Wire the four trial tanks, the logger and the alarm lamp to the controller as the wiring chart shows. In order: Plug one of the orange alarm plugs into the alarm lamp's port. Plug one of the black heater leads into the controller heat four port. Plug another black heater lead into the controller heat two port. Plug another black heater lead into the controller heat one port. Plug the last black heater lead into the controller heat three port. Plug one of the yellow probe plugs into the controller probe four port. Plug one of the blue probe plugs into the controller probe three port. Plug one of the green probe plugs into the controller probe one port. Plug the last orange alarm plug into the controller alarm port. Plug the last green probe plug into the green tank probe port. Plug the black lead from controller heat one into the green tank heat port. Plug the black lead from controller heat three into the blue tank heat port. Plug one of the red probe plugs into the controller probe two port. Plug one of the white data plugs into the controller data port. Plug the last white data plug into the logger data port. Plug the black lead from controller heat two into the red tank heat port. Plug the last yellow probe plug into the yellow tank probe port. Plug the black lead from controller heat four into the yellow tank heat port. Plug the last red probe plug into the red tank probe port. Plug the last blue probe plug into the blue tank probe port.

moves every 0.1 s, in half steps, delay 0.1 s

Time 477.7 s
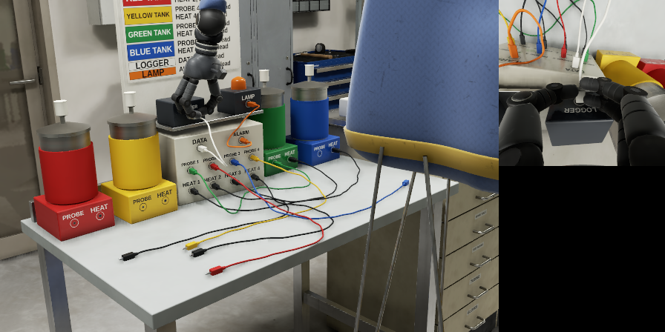C517 R461581649479597508427489433004t500483659i515505660m485514661e581463659

R496500500i500489493m500485492
R496500502
R494500502
R494500504
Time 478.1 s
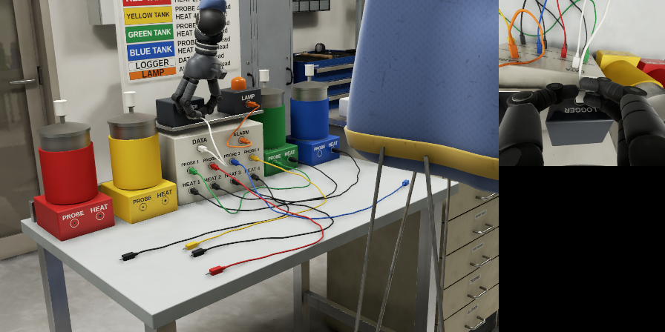C517 R461581649479597508427489433003t500483659i515505660m485514662e581463659

R492500504
hold
R492500504
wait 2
R494500500t500514492i500492494m500487493
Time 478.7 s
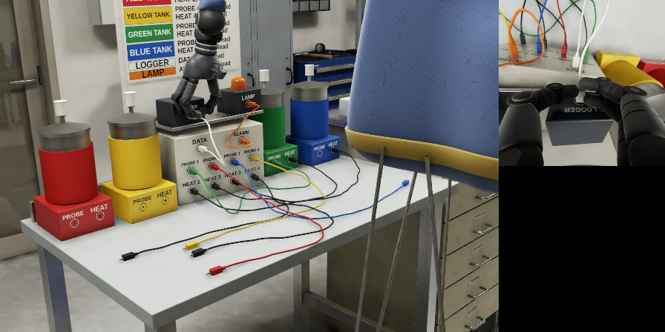C517 R461581649479597508427490433003t500483659i515505660m485514662e581463659

R496500498t500506496i500501497m500495496e500498500
R498500498t500497499i500513500m500505498
R498498498t500494500i500516500m500508499
R498492496t500492500i500514500m500509499
